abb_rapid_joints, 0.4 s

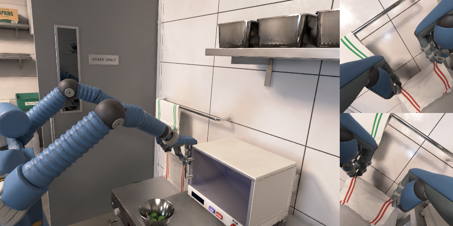R joints 135 11 31 83 87 25 -105, 907 -125 259, 27 2 -96, 96 8 27, 0, tips 27 63 198, 38 84 200, 7 80 200, -22 80 194. L joints 141 -17 0 82 30 -6 -16, 907 86 259, 27 -2 -96, -96 9 -27, 0, tips 27 -64 198, 39 -85 201, 7 -82 199, -22 -81 194. Torso joints 88. Camera 90 -1157 859, 54 81 -23, 84 -54 4
T_ROB_R: MoveAbsJ [135.0,11.0,31.0,83.0,87.3,25.4,-105.1], vmax, fine, tool0;
T_ROB_R: g_MoveTo 0.0;
T_ROB_R: Set_thumb [27.2,63.5,198.4];
T_ROB_R: Set_index [37.7,84.1,200.1];
T_ROB_R: Set_middle [7.3,79.8,199.8];
T_ROB_R: Set_ring [-22.2,80.4,193.7];
T_ROB_L: MoveAbsJ [141.3,-16.9,0.1,81.5,29.8,-6.2,-16.2], vmax, fine, tool0;
T_ROB_L: g_MoveTo 0.0;
T_ROB_L: Set_thumb [26.9,-63.6,198.3];
T_ROB_L: Set_index [39.2,-84.6,200.8];
T_ROB_L: Set_middle [7.1,-82.1,199.1];
T_ROB_L: Set_ring [-22.0,-80.8,193.9];
Set_torso [88.4];

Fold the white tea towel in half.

T_ROB_R: MoveAbsJ [135.0,10.9,30.8,83.2,86.9,25.3,-104.7], vmax, fine, tool0;
T_ROB_R: Set_thumb [30.3,96.6,185.1];
T_ROB_R: Set_index [36.0,65.1,192.2];
T_ROB_R: Set_middle [8.1,70.7,195.3];
T_ROB_R: Set_ring [-22.2,80.3,193.7];
T_ROB_L: g_MoveTo 0.3;
T_ROB_L: Set_thumb [30.5,-96.1,184.8];
T_ROB_L: Set_index [36.1,-63.1,191.8];
T_ROB_L: Set_middle [7.9,-74.1,195.0];
T_ROB_L: Set_ring [-22.0,-81.3,193.8];
